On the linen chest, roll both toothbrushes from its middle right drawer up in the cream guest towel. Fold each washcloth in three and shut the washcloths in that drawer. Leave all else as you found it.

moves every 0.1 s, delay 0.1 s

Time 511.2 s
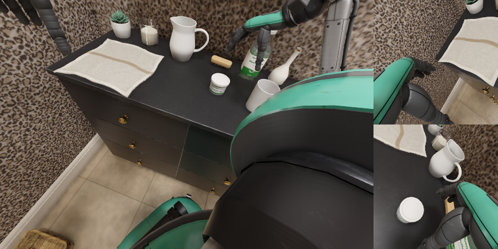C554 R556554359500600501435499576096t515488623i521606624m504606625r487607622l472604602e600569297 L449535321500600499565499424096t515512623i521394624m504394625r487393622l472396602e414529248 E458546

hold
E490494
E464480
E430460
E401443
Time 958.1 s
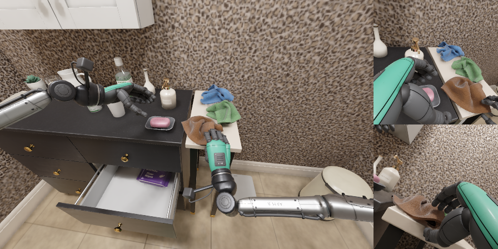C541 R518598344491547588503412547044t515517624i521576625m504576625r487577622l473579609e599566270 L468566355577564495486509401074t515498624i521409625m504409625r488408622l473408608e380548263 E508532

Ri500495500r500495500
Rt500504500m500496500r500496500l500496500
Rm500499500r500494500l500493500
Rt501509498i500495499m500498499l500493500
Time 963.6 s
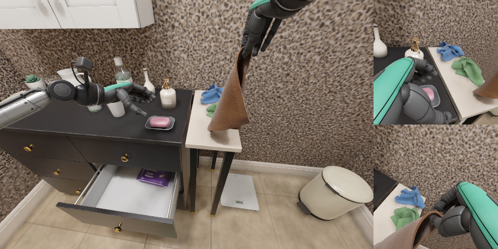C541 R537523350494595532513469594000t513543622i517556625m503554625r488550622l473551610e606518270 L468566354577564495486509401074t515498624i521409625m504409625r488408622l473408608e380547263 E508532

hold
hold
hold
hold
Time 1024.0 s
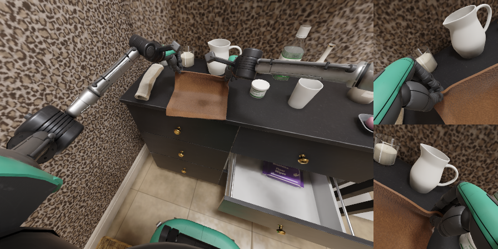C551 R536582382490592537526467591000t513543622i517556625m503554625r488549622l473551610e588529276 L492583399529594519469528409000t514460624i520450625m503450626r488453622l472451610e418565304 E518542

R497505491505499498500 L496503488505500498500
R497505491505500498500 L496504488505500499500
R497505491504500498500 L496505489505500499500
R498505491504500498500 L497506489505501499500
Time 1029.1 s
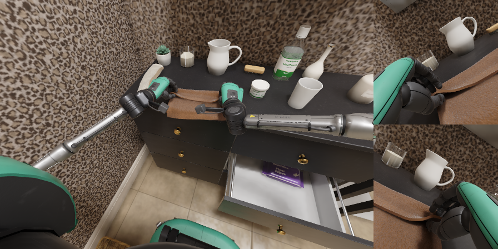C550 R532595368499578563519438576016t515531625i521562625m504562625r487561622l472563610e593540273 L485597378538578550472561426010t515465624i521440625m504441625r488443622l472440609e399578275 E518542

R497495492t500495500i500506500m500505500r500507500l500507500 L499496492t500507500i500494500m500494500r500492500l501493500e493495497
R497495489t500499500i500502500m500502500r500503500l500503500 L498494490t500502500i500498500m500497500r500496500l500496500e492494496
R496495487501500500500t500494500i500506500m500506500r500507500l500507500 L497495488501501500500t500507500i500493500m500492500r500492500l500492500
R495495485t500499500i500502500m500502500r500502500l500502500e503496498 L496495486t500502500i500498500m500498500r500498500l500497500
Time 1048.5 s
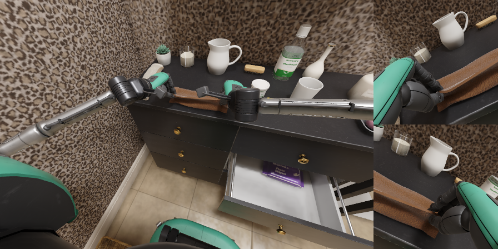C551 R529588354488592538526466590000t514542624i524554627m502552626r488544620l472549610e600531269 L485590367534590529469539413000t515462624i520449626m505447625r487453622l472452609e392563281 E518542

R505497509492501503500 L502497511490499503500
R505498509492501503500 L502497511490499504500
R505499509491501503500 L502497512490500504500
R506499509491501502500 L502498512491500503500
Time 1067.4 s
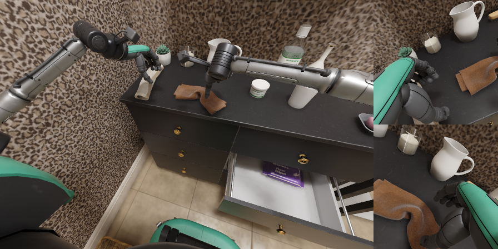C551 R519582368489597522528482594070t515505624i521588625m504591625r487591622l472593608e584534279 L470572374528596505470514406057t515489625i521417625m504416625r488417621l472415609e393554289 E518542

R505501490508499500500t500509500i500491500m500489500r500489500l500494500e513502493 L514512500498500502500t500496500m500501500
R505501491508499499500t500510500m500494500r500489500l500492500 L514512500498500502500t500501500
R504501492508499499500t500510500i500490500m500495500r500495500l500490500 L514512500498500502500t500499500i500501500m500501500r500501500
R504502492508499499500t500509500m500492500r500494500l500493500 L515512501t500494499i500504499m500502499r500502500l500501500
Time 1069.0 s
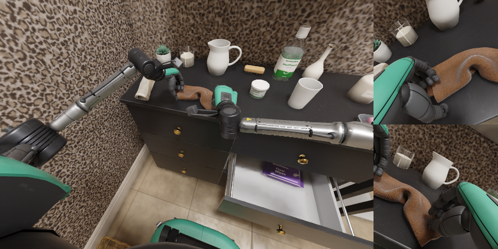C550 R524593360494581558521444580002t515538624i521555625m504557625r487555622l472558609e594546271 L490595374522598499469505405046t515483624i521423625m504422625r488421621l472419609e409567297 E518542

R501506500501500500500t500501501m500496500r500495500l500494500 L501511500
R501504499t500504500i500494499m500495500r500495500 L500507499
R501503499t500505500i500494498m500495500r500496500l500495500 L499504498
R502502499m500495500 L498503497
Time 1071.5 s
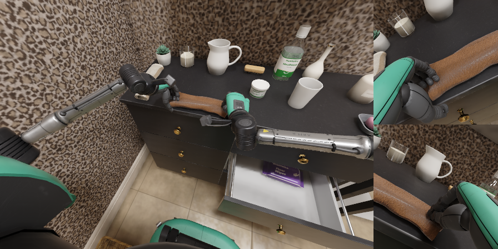C551 R533596354494580560521443579000t515548624i522552626m505548625r487547622l472549609e602546265 L485599362522598499469506405047t515484624i521423625m504423625r488422621l472419609e398565289 E518542

R499501497 L498502496501500500500m499501501
R498500494 L497503493502500500500
R497500493 L496503490503500500500i501500500
R497500492 L496503489504500499500
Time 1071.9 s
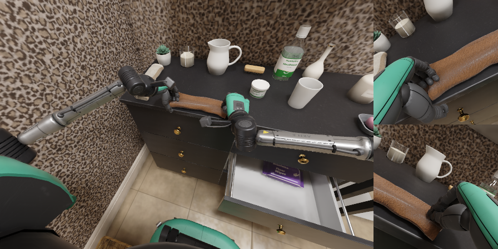C551 R533596353494580560521442579000t515548624i522552626m505548625r487547622l472549609e603546265 L485599361522598501469508405047t515484624i521422625m504422625r488422621l472419609e397564288 E518542

R497500492e501498500 L496503489504500499500
R497500492 L496503489503500499500
R497500493 L496503489503500500500
R497500493 L496503490504501500500
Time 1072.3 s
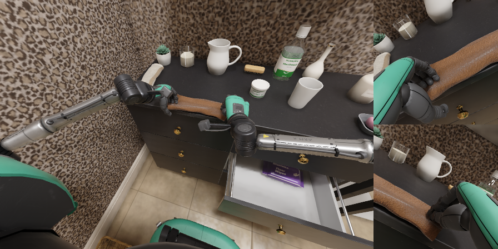C551 R532596350494580560521442579000t515548624i522552626m505548625r487547622l472549609e603546264 L483600357524597508469515406047t515484624i522422625m504422625r488422621l472419609e392561284 E518542

R498500493 L497503489504501499500m500503500
R498500494 L497503491i499501500
R498500495 L498503493501500500500
R499497498498500501500 L499503496502500500500
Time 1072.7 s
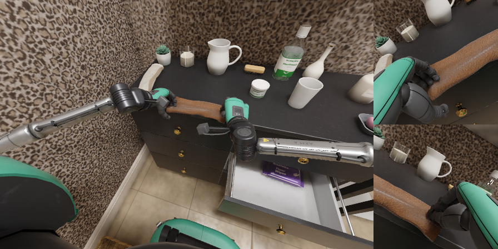C551 R531595347494580560521442579000t515548624i522552626m505548625r487547622l472549609e603547264 L482600353525596513468520407047t515484624i521422625m504422626r488422621l472419609e389558280 E518542

R500493501496500501500i497479491 L499503498503500499500
R500488502494501502500t503519491i498486495m500495497r500502500l500503500 L499503499504500499500i500500499
R500486501493501502500t501507497i498491497m499498499e501486502 L499504499506500498500m500501499
R498486496491501503500t500491500i500502499m499506499r500510501l500508500 L499505499508501498500
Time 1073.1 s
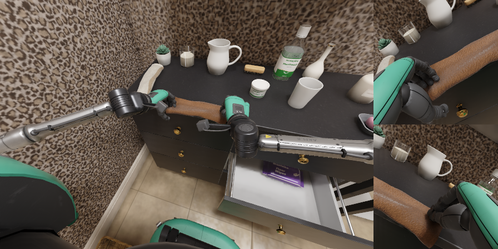C551 R530593346493583556522447582000t515548624i522552626m505548625r487547622l472549609e604545264 L482601352526595518469526409047t515484624i521422625m504423626r488422621l472419609e387557278 E518542

R495489490490501503500t500495500i500502500m499503500r500504500l500504500 L499505498509501497500t500501500r500499500
R494496485492501502500t500491500i500506500m500507500r500507500l500505500 L499504498510501497500m500500501
R493504483495501499500t500496501i499501500m500503501r500501499 L499505498510501497500i500499501
R493515485500501497500t500492500i499505499m500508500r500507499l500506500 L499505498509501497500
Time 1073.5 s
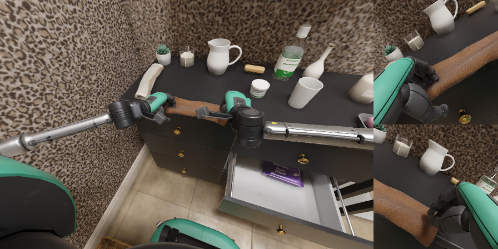C551 R529589342491589545525458587000t515541624i522555626m504552625r487554622l472555609e605540264 L482602352530591529469538413048t515485624i521422625m504422625r488421621l472419609e386557275 E518542

R494523488505500496500t500489500i499510499m500512500r501508499l501508500e491512505 L499504499509500497500
R497522493509500496500t500484500i500514500r501513500l501511500 L500504500510500497500m501500500
R499515497511499496500t500482500i500517500m500513500r500515501l500518500 L500505500510501497500i500501500e502517485
R500510499511499497500t500486500i500513500m500514500l499515500 L500505499510501496500e504519482
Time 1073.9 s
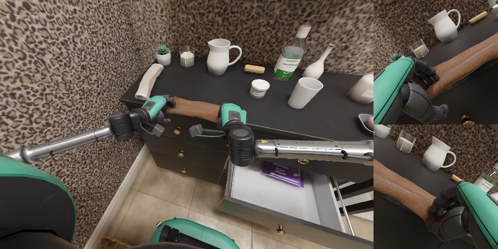C551 R527597338496587550523452585021t515529624i521565625m504564625r488564621l473565609e602545265 L482603352534584542470552420049t515485624i521421626m504422625r488421621l472419609e385561270 E518542

R500507500511499497500m500513500r500510500l499511500 L500504499510500496500r500501500
R500506500511498497500m500510500 L500504500510500496500m500501500
R500507499511498497500t501500500i500499500m500502500r500502500l500500499 L500505500509501496500i500501500
R501507500512499497500t501500500i501500500r500501500l500500499 L499504500510501496500m499501500
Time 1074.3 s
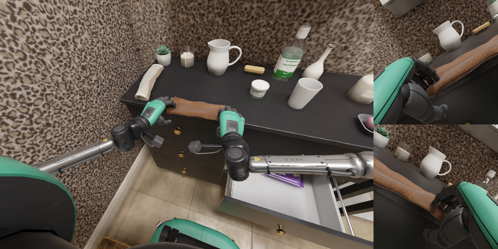C550 R527600338498578563519438576048t514516624i521578625m504579625r488578622l472580610e601549265 L482604353539576553473564428049t515485624i521421626m505421625r488421621l472419609e388570261 E518542

R500506500511500497500i500499500e493509503 L499504501510500496500t500499500r500501500l500501500
R500506500510500497500i500501500m500498500l500501500e493507504 L500504501509500497500i500501500r499500500
R500505501509499498500i499500500 L500504501507500498500m500501500r499500500
R500504501507499498500 L499504501505500498500i500501500r500499500
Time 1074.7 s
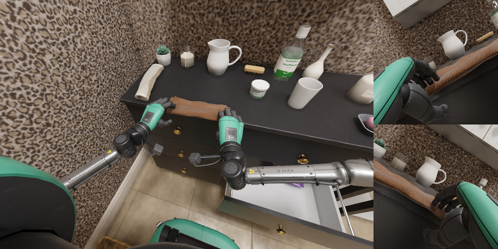C550 R527602338501567575516426566048t515516624i521578625m504579625r488579622l472580609e598553266 L482605353543565562476575438048t515484624i521422626m504422625r487422621l472420609e396583249 E518542

R500502500505500499500m500498501 L499503501504500498500i500502500r501500500
Ll500499500
Lm500502500
R500501501i501499500 L500501501500500500500
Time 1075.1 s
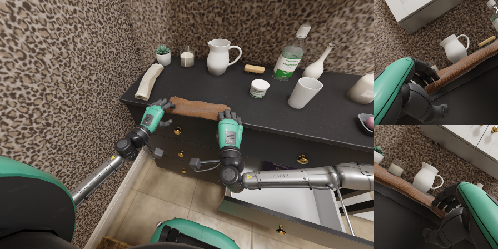C550 R527602339502560580515421559048t515516624i521578625m504578626r488579622l472581609e597555266 L482606353545561566477579443048t515484624i521422626m504421625r488422621l472420609e404591241 E518542

hold
Rm500498499
L499500500
R500498502 L500498501i500502499
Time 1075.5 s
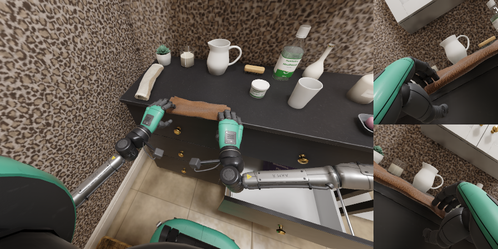C550 R527602339502560580515421559047t515516624i521578626m504578626r488579622l472581609e597555266 L482605353545560566477579443047t515484624i521422626m504422625r488422621l472419609e405591241 E518542

R501495503 L500495503
R502495505 L502495507
R502496507 L503496510
R502500507 L503500510i500499501
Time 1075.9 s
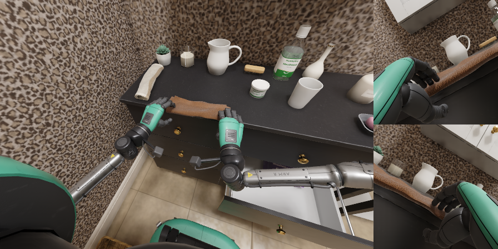C551 R528601340502561580515421560046t515516624i522578625m504577625r488579622l472581609e598554266 L482604355545561566477579443046t515484624i521424625m504423625r488422621l472419609e403589244 E518542

R502503505m500501500 L502503508
R501505502 L501505504m500499500
R500505500 L500505500
R499504498502500499500i499500500m500501500 L500504498502500499500m500499500
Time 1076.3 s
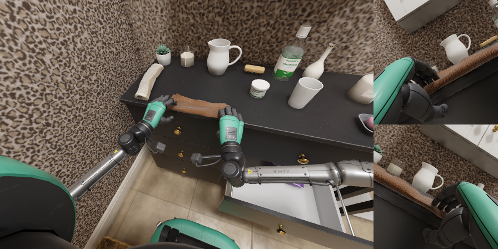C551 R528602342502560580515421560047t515516624i522578625m504577625r488579622l472581609e597555266 L483605358545561566477579443047t515484624i521423626m504423625r488422621l472419609e404590247 E518542

R499504497504500499500e496503502 L499503496504500498500
R499503496506500498500e495504503 L498503494506500498500i500500499
R499503495507500498500e494506502 L497504492506500498500i500501499m500502500e562524463
R498503495507500498500m500498500 L497505492506500498500e559517469
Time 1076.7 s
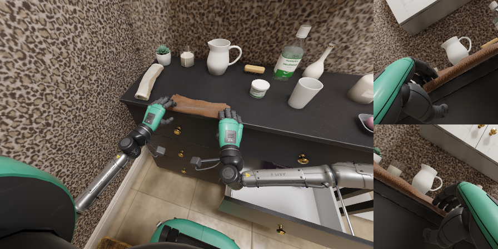C551 R528603341503556583514418555049t515516624i521579626m504580625r488579622l472581609e596556267 L483605356546556569479582447048t515484624i521421626m504420625r488422621l472419609e415597237 E518542

R498502496506499499500t500503500i500497499m500497500r500497500l500496500 L498505494505500498500t500497500i500503500m500504500r500503500l500503500
R499499499t500505500i500495500m500495500r500495500l500494500 L499500498t500495500i500505500m500506499r500505500l500505500
R500496502501500500500t500507500i500492500m500493500r500492500l500492500 L500497501t500493500i500507500m500508499r500507500l500507500e498500501
R501494504t500510500i500488500m500488500r500493500l500494500 L501495503t500490500i500512500m500513499e489498505
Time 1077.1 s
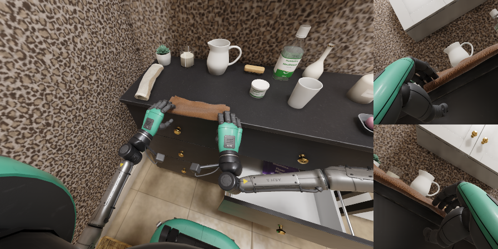C550 R527603340503549587512413549045t515518624i521578625m504578625r488577622l472577609e594558267 L482606355548549573482587454045t515482624i521422625m504421626r488424622l472422609e433602229 E518542

R501494504t500503500i500498500m500499500r500496500l500498500 L501494503t500498500i500501500m500501500e489498506
R500494503t501513497i500494499m500497499r500496500l500497500 L501494503501500500500t501488497i500506499m500504499r500503500l500504500e492499504
R500495502501500499500t500502500i500496500m500496500r500495500l500495500 L500495502t500498500i500504500m500504500r500504500l500505500
R500495501502500499500t499506500i500489500m500489500r500490500l500490500 L500495501502500499500t500493500i500510500m500511500r500509500l500510500
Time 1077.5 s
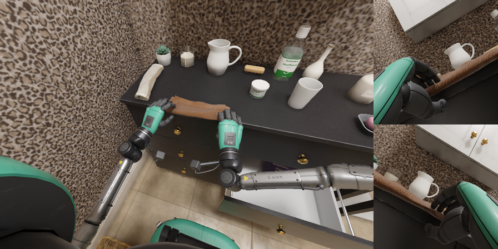C550 R528601341503549587512413548030t516527624i521571625m504572625r488570622l472572609e595557267 L483604356548549573482587454031t515474624i521428625m504427625r488430621l472427609e429601231 E518542

R500495501502500499500t499499501i500496500m500496500r500494500l500495500 L500495500502500499500t499501501i500504500m500504500r500505500l500505500
R500495500502500500500t500502501i500494500m500495500r500494500l500495500 L500496500t500498501i500505500m500505500r500505500l501505500
R500496500t500502501i500494500m500495500r500494500l500495500 L501496500501500500500t500498500i500505500m500505500r500505500l501505500
R500498500t500503500i500495500m500495500 L500497500t500497500l500505500
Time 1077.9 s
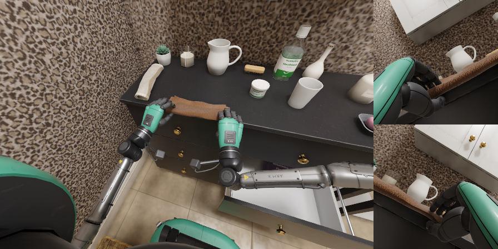C551 R528599341504547588511412546018t515531624i521563625m504564625r488561622l472564609e595556267 L483602356548547574482588456020t515470624i521436625m504435625r488437622l472435609e430602231 E518542

Rt500505500i500494500m500495500r500494500l500495500 Lt500495500i500505500m500505500r500505500l500505500
Rt500506500i500494500m500495500r500494500l500495500 L500500500i500505500m500506500r500505500l500505500
Ri500493500m500495500r500494500l500495500 Lt500495500i500506500m500506500r500505500l500505500
Rt500507500i500492499m500494500r500494499l500495500 Lt500494499i500507499m500507499r500505500l500505500
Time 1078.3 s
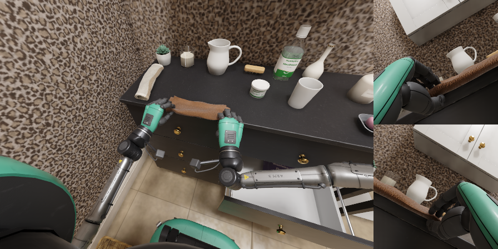C551 R528598341504546588511412546008t515534625i521557626m504558626r488554622l472557609e595556267 L483601356548547574482588456011t515466625i521441626m504441626r488443622l472442609e430602231 E518542

Rt500508499i500491497m500493499r500495499l500495500 Lt500493499i500508499m500508499r500505500l500505500
Rt500505499m500492499l501495500 L500500500t500497500i500508499m500508499r500505500l500505500
Ri500495498m500491498 Lt501488496i499508497m500506497r500504500
Rt500511497i499495498m501495497 Lt502474491i498515494m501509495r500504500l500503500
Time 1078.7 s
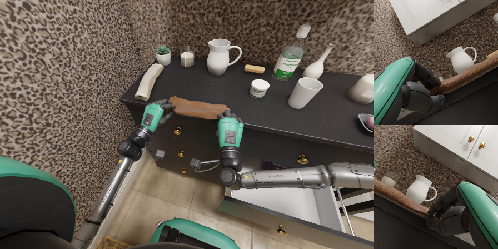C550 R528598341504546589511412546005t515534626i522554626m503555627r487548622l472551609e595556267 L483601356548546574482588456008t515467626i522444627m504444628r488449622l472448609e430602231 E518542

Rt501523492i498489496m501493496 Lt504462483i498520491m501512493
Rt503534486i498482493m502490494 Li498521491m501513494
Rt504538482i498479491m501488493 Lt505465484
hold
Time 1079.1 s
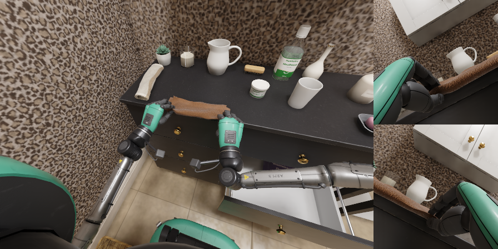C550 R528598341504546589511412546003t515536626i521554626m504555627r487547622l473549609e595556267 L483601356548546574482588456004t514463625i519445626m503444627r487451623l472451609e430602231 E518542

R500500501
Rt503536483 Lr500502499
R500502499499500500500t502530487i497485493m502491495r500502500l499503500 L500504499499500500500t504472488i498517493m502510495r500499499l500497500
R499505498497500501500t501518494i498491496m501494497r500503500l499504500 L500507497497500501500t502484494i498510496m502507496r500497499l500495500
R498507496494500501500t500501498i500503498m501502498r500507500l499509500 L499508496494500502500t501501499i499498499m501498498r501495498l500490500
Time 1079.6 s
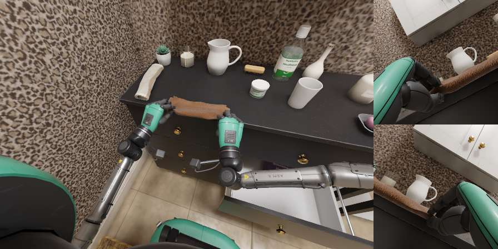C550 R528598341504547588511412546002t516537626i521553626m503555627r487548622l473549609e595556267 L483601356548546574482588456004t515463625i522444627m503444627r487450623l472451609e430602231 E518542

R498507494491500502500t500500499i501502499m500499498r500506500 L498508495491500503500m500501498r500496499l500493500
R498505494489500503500t500497499i500503499m501501498r501509500l500507500 L497504495490500504500t500503499i500497498m500499497r500491499l500492500
R498501495488500503500t500492499i500507499m501505498r501513499l500509500e506492499 L498499495489500504500t500508500i500493498m500495498r501489499l500490500
R498497495487500503500t500495499i500504499m501501498r500508500l500506500e507488499 L498495495488500504500t500504500i500497498m501500498r501492500l500494500e430449545
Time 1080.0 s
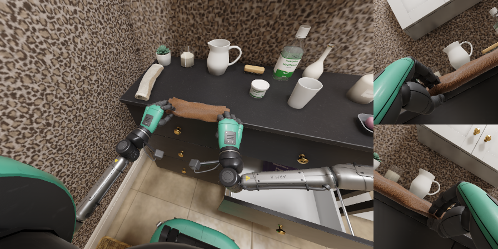C550 R527600339503556583514417555009t515536625i521558626m504561626r487556622l472558609e597556267 L482603354546555569479583448012t515466624i521440626m504438627r487443621l472441609e413596236 E518542

R499490495486501504500t500491499i500509499m500506498r500508500l500509500 L498490495487500505500t500508500i499492499m501494499r500492501l501492500
R499486496486501504500t500496500i500504500m500504499r500502500l500505500 L499487495487500506500t500504500i500496500r499496501l500495500
R499487497487501503500t500492501i500508501m500509501r500507500l500509500 L501488496487499505500t500508500i500492501m500491500r499492500l500490500
R500490502489501503500t500489501i500510501m500511501r500511500l500511500 L502491502489499504500t500511500i500489501m499488501r500489500l500488500
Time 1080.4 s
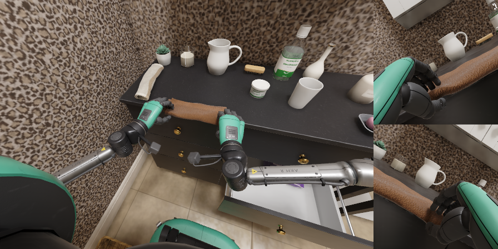C551 R526598336500571571517430570024t515527624i521567625m504566624r488567621l472568609e600551265 L481600351542570558474570434026t515474624i521432624m505433624r488432622l473431609e388573254 E518542

R503494509491501503500t500485500i500515500m500515501r500515500l500515500 L504494510491499504500t500516500i500485501m499485501r500485500l500484500
R504499512494501502500t500483500i500517500m500516500r500516500l501514500 L504499514494499503500t500516500i500485500m500485501r500484500l501487500
R504504511e499496502 L503504513m500490500
R502509508i500506500l501503500 L502509509r500495500
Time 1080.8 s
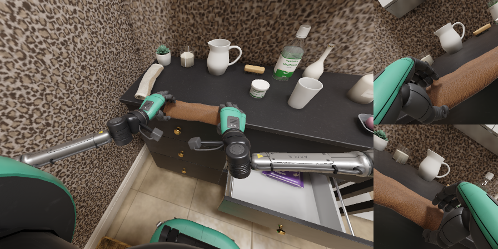C551 R527596338498579561521441578055t515512624i521582625m504582625r488583622l472585609e602548265 L482599353537579549472560425058t515489624i521417626m504417625r487417622l472414610e385563267 E518542

R501513503501499500500r500502500 L501513504l500498499
R501515500502499499500l500501500 L501514500502501499500
R501512500503500499500 L500513500
R500509500l499502499 L500510500502500499500l499497499
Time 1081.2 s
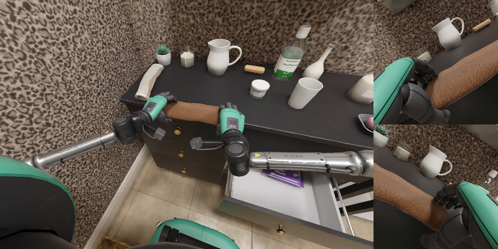C551 R528601341498579562520440577068t515505624i521588625m504588625r488588622l473588609e601550265 L483604356537579549471560425068t515494624i521412625m504412625r487411622l473412610e388568267 E518542

R500504500501500500500
R500503499502500500500t500502500i500499500r500496500l500498500 L500503499502500499500t500499500i500501500m500501500r500502500l499497499
R500503498505499499500t500507500i500496500m499498500r500495500l500495500 L499503498505501498500i500502500m500502500
R499504497508499498500t500501500i500499500m499500500r500498500l500498501e497505502 L499504497508501497500t500498500m500501500r500505500l499501500
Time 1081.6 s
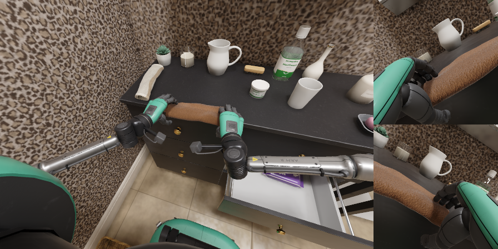C550 R528603341499577564520437575068t515505624i521589625m505589625r488588622l472589609e600552265 L483606356538577551472563427068t515494624i521412625m504411625r487411622l473412610e389572264 E518542

R499504496510499497500t500505500i500496500m500497500r500497500l500497500e495506503 L499505496509501496500t500494500i500504500m500502500r500506500l499503500
R498504496511499497500t500500499i500498500m500498501r500501500l500501500e494509502 L499504495510500496500t500497500m500504500r500502500l499499499
R498504496512499497500t500501500i500498500m500499500r500498500l500499500e493510501 L498504495511500496500t500495500i500504500m500502500r500503500l499500499
R499504496511500497500t500507500i500495500m500497500r500498500l500498500 L498503495511500496500t500499500i500502500r501500500l499496498
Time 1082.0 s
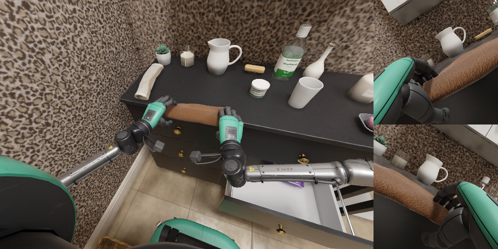C551 R527603340500567574516427566062t515510624i521587625m504588625r488584622l473585609e599554266 L483606355543567560475573436062t515490624i521414625m504412625r487416622l473418611e396583251 E518542

R499504497510500497500t500500501i500496500m500495500r500499500l500499500 L498503496510500496500t500499500i500502500r500502500l499499498
R499503497509500498500 L498505496508500497500t500494500i500504500m500503500r500504500l499500498e569531458
R499502497507499498500t500497500i500498500m500496500 L498506497506500498500t500501500i500502500m500504500r499500500l500497498e559521470
R499501499504499499500i500498500m500496500 L499504498504500498500t500496500i500503500m500501500r500503500l500500499
